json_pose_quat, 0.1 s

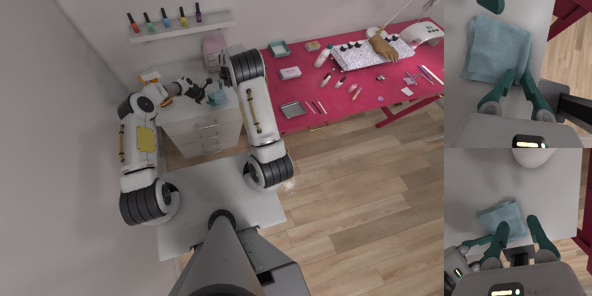R 598 -196 72, 17 0 -98, 0 -100 0, 30. L 545 -110 22, -6 -65 -76, -99 -3 11, 9. Camera -2 -15 722, 35 -10 -93, -26 -96 0
{"right": {"position": [0.598, -0.196, 0.072], "rotation": [0.002, 0.996, -0.002, 0.087], "gripper": 0.030}, "left": {"position": [0.545, -0.110, 0.022], "rotation": [0.273, 0.688, -0.639, 0.212], "gripper": 0.009}}

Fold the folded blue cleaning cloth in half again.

{"left": {"position": [0.546, -0.111, 0.022], "rotation": [0.262, 0.684, -0.643, 0.223], "gripper": 0.006}}
